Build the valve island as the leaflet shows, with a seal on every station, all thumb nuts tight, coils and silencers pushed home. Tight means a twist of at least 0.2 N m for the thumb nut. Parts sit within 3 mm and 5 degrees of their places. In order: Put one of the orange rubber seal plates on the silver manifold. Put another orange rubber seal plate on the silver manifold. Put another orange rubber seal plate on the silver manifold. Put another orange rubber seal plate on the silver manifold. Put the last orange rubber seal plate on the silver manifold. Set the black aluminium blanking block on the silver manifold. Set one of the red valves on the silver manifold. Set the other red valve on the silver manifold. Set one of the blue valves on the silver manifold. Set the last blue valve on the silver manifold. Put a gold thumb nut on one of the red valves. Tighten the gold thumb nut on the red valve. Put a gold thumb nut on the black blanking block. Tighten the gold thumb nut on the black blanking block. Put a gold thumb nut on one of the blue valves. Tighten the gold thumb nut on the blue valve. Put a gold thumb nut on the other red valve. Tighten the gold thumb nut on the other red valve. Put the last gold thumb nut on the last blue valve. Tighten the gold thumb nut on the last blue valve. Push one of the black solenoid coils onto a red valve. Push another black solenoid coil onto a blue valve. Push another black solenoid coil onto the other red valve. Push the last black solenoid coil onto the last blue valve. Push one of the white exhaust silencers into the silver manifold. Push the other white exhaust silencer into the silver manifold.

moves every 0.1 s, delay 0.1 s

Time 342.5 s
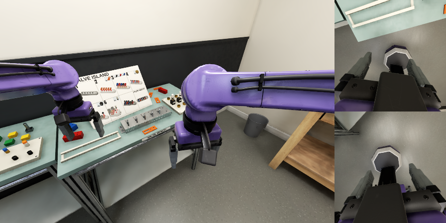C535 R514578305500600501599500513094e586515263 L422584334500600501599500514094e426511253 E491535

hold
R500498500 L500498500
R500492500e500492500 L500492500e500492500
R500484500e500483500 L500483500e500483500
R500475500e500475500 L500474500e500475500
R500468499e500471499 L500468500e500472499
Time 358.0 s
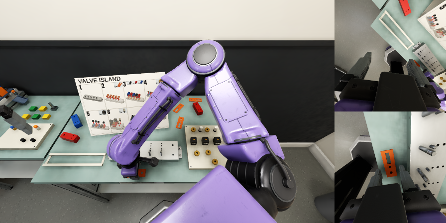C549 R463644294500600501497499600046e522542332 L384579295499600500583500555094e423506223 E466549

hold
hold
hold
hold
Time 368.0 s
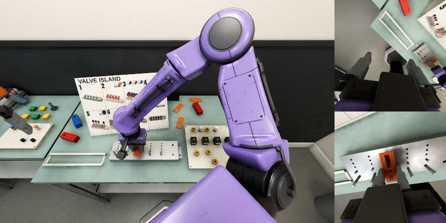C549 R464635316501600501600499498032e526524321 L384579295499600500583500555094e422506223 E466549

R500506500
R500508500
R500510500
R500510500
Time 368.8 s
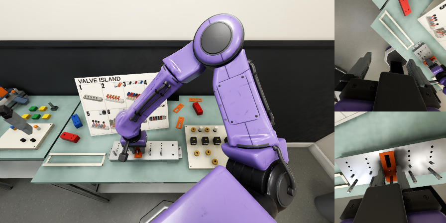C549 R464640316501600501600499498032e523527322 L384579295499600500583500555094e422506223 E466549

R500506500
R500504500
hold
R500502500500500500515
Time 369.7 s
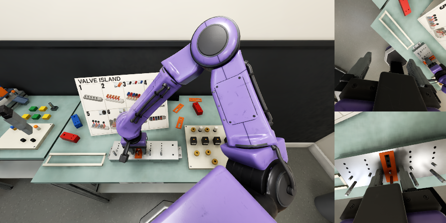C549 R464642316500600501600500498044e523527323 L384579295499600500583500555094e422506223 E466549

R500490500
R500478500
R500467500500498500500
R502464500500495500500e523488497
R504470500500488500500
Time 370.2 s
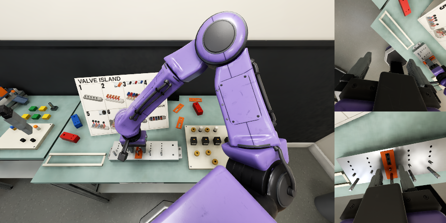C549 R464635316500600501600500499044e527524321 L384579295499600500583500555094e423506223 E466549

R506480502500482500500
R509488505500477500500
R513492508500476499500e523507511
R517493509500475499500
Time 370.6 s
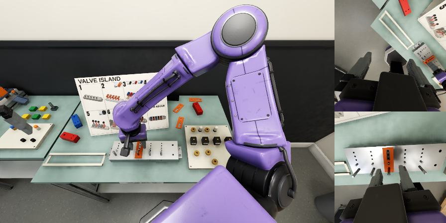C549 R466628316500600501599500515044e532523322 L384579295499600500583500555094e422506223 E466549

R520494510500475500504
R523494511500475500500
R525495512500475500497e535511510
R526495513500475500500
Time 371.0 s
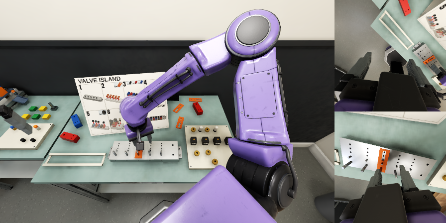C549 R472626320500600501589500545047e545527326 L384578295499600500583500555094e422506223 E466549

R527496514500475500500
R528497516500475499500
R529498516500475499500e537517505
R528498517500475499500
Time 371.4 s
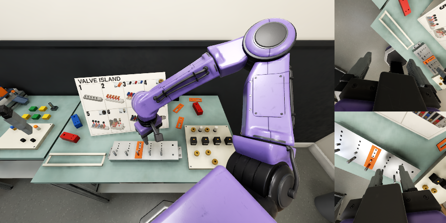C549 R481625325499600501573500568045e557532328 L384579295499600500583500555094e422506223 E466549

R526499516501475500500
R525499517501475500500
R524500517500475500504e531521500
R522500517500475499500
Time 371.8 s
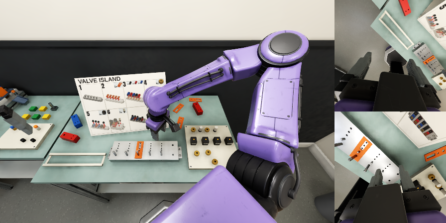C549 R489624330499600501551500586045e569538329 L384579295499600500583500555094e422506223 E466549

R520500516500475499497
R519501518501475499500
R518502520501475500500e523521498
R519502522500475500500
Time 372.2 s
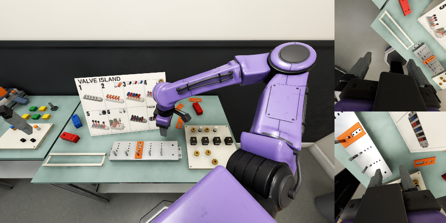C549 R495624335499600501525500597046e577544328 L384579295499600500583500555094e422506223 E466549

R519503523500476500500
R519504525500476499500
R519504527500475499500
R518505528500475499500
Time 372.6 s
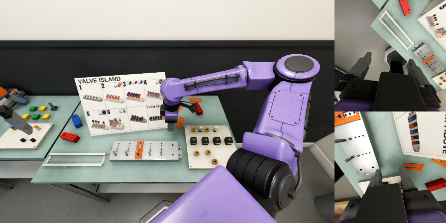C549 R500625341499600500501500600046e582549327 L384579295499600500583500555094e422506223 E466549

R518505529501475500500
R517507529501475500500
R517508528501475500500
R516508526500475500500
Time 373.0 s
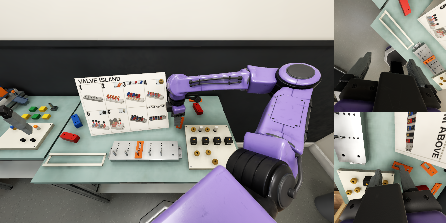C549 R507627351499600500470500595046e587556326 L384579295499600500583500555094e422506223 E466549

R515508524500475500500
R514509522500475500500
R513510520501475500500e504512500
R512511517501475500500
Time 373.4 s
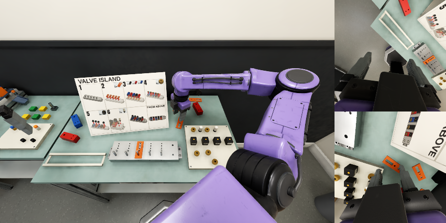C549 R512630359499600499445500583046e589559326 L384579295499600500583500555094e422506223 E466549

R510512515501475500500
R508513511500475500500
R505513508500475500500
R502517504500475500500
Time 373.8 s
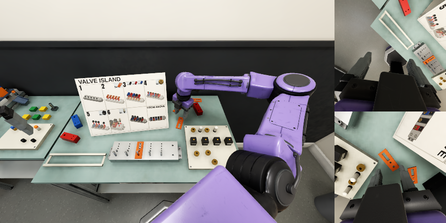C549 R515635363499600499424499564046e589562326 L384579295499600500583500555094e422506223 E466549

R500521502500475500500
R500525500501477500500
R500526499501480500500
R500523499501485500500
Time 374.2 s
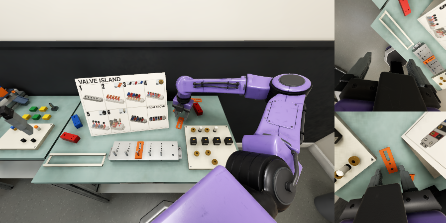C549 R515641364499600499409500542046e588563327 L384579295499600500583500555094e422506223 E466549

R500517500500489500500
R500510500
hold
hold
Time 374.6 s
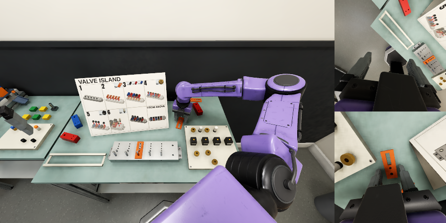C549 R515647363499600499405500531046e586564328 L384579295499600500583500555094e422506223 E466549

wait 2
R500501500
R499503500
R499505500
R499506501
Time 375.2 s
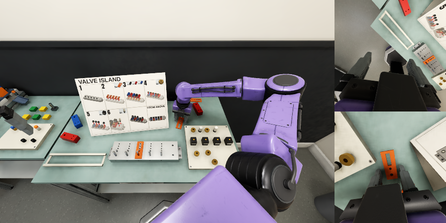C549 R515648363499600499405500530046e586564328 L384579295499600500583500555094e422506223 E466549

R500506501
R500506501
R500505500500501500500
hold
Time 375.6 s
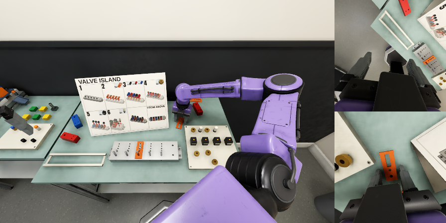C549 R515650364499600499405500530046e585564329 L384579295499600500583500555094e422506223 E466549

R500502499
hold
hold
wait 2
R500501500500500500496
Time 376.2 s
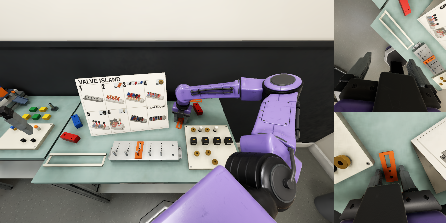C549 R515650364499600499405500531046e585564329 L384579295499600500583500555094e422506223 E466549

hold
R500501500500500500496
hold
R500500500500500500496
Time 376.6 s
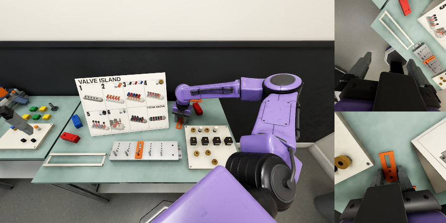C549 R515650364499600500405500531039e585564329 L384579295499600500583500555094e422506223 E466549

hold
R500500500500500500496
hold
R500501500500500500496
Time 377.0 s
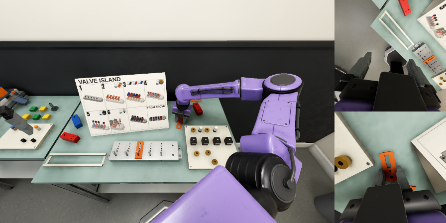C549 R515650364499600500405500531032e585564329 L384579295499600500583500555094e422506223 E466549

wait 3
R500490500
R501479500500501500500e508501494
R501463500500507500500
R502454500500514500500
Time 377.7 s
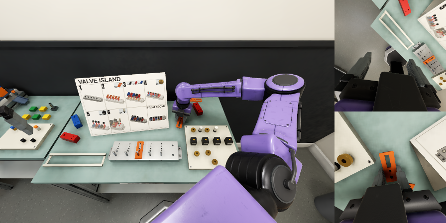C549 R515646364499600500405499532032e586563328 L384579295499600500583500555094e422506223 E466549

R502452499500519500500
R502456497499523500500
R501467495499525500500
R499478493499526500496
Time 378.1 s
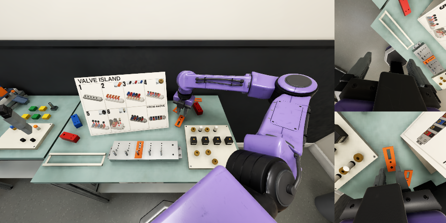C549 R516630363499600500416499554028e590561325 L384578295499600500583500555094e422506223 E466549

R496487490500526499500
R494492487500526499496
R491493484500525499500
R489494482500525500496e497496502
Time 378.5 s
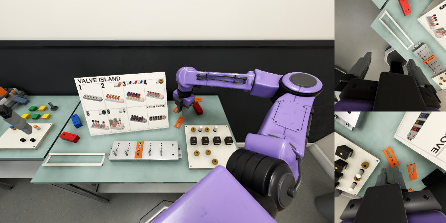C549 R514626360499600500435499576020e590559324 L384578295499600500583500555094e422506223 E466549

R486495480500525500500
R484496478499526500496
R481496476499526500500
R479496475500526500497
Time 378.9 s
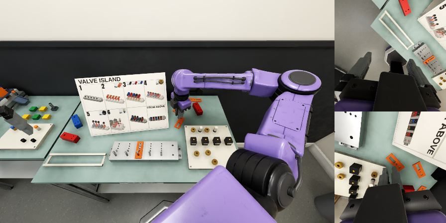C549 R509626354499600500459500591012e588558326 L384579295499600500583500555094e422506223 E466549

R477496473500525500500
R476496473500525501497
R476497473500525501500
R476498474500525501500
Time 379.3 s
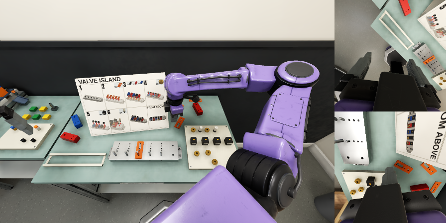C549 R501624346499600501486499599000e583551327 L384579295499600500583500555094e422506223 E466549

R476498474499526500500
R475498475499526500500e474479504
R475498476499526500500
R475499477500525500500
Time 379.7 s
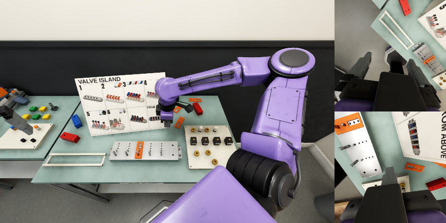C549 R494623338500600501515499599000e574543329 L384579295499600500583500555094e423506223 E466549

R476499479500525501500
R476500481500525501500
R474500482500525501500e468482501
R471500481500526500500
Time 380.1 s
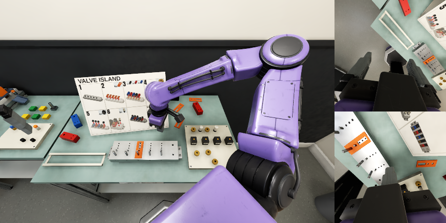C549 R486623332500600501542499591000e564536329 L384578295499600500583500555094e423506223 E466549

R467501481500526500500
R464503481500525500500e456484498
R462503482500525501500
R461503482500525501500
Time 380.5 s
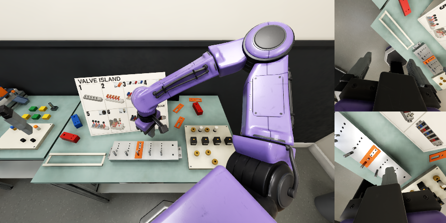C549 R477624327501600501563499577000e554531329 L384579295499600500583500555094e423506223 E466549

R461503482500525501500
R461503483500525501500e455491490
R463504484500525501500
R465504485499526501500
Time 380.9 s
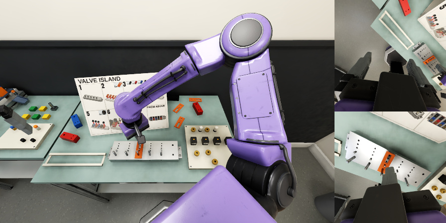C549 R465625321501600501582499557000e538527326 L384579295499600500583500555094e423506223 E466549

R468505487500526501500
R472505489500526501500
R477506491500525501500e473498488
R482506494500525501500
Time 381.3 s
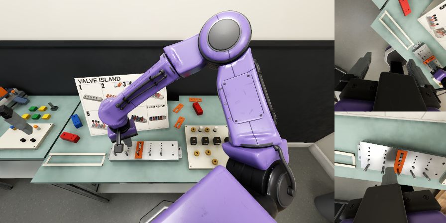C549 R454627317501600501596499527000e523525321 L384579295499600500583500555094e423506223 E466549

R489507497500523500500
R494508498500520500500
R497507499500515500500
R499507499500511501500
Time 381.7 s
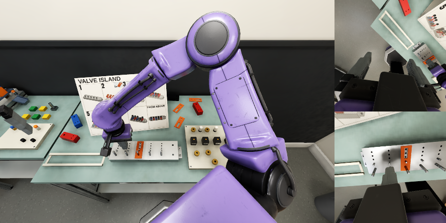C549 R451629316501600501600499504000e518525318 L384579295499600500583500555094e423506223 E466549

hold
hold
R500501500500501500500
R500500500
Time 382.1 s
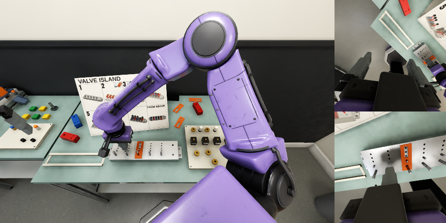C549 R451630316501600501600499498000e518525317 L384579295499600500583500555094e422506223 E466549

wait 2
R505496503500496500500
R511493506500492500507
R520490510500485500500e526500512
R526490513500480500509
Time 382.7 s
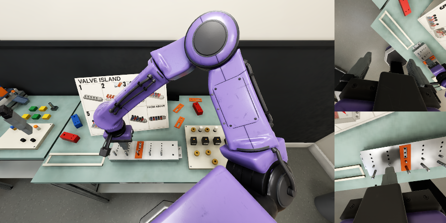C549 R453629317501600501600499503004e521524319 L384579295499600500583500555094e423506223 E466549

R531492514500476500500
R533495513500475500507
R533496512500475500500
R533497511500475499506e539507513
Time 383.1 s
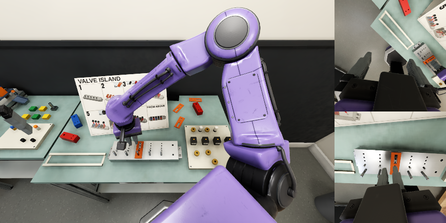C549 R461627321500600501597500525015e530524322 L384579295499600500583500555094e422506223 E466549

R534496511500474499500
R535496510500474499505
R535497510500474500500
R534498510500475500506
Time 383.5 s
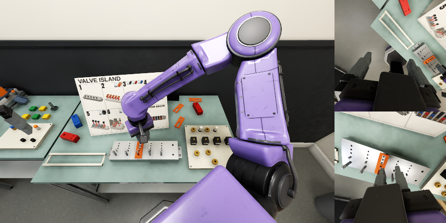C549 R473625325500600501584500555026e547527327 L384579295499600500583500555094e423506223 E466549

R533499510500475499500e541515506
R532499511500475499506
R530500512500475499500
R529499512500475500506
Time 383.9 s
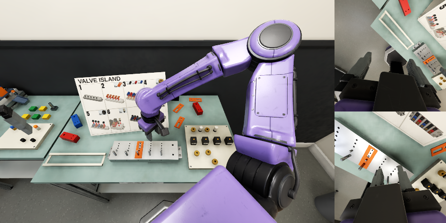C549 R483625328499600501565500576038e561533328 L384578295499600500583500555094e422506223 E466549

R527499512500474500500
R526500514500474499500
R524501517501474499500e530522500
R523501520501475499500
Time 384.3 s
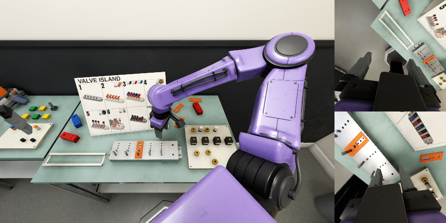C549 R491624331499600500544500590044e569537328 L384578295499600500583500555094e422506223 E466549

R523502523500475500500
R523503525500475500500
R523503528500475500500
R522504530501475499500
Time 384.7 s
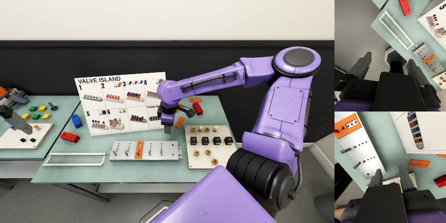C549 R499625339499600500513500599044e581547327 L384579295499600500583500555094e422506223 E466549

R521505532501475499500
R520506532501474499500
R520507532500474500500
R519508532500474500500
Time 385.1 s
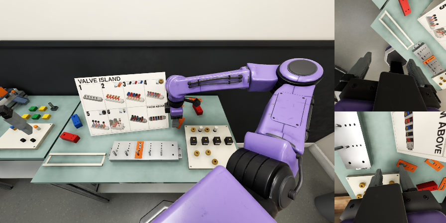C549 R506627349499600500485499599044e586553326 L384579295499600500583500555094e422506223 E466549

R518509531500475500500e508517499
R516510529501475499500
R514512526501475499500
R512512523501474500500
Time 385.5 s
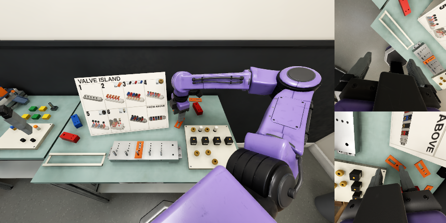C549 R511629358499600500457500590044e588557326 L384578295499600500583500555094e422506223 E466549

R510513518500474500500
R508514514500474500500
R505518509500475500500
R502522504500475500500
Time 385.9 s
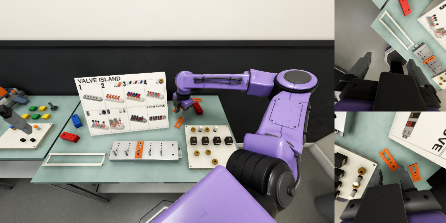C549 R514634364499600499433500574044e588559326 L384578295499600500583500555094e422506223 E466549

R500526501501477500500
R499528500501480500500
R500525500501484500500
R500520499500489500500
